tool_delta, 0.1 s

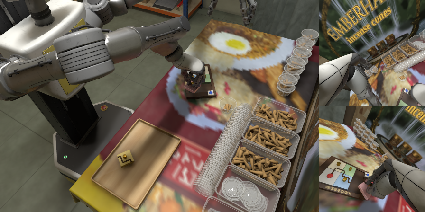R 75 670 642, 0 100 -1, 98 0 -21, 2, tips 17 40 134, 26 59 136, 6 57 135, -11 46 60. L 183 430 693, 0 100 0, -89 0 45, 104, tips 9 10 133, 25 -112 135, 7 -113 135, -11 -113 131. Camera 754, -6 78 62, 100 8 0

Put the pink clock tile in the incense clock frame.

R510502501500501481498t496512496i497488495m500499499r500499501 L500500500500500500500
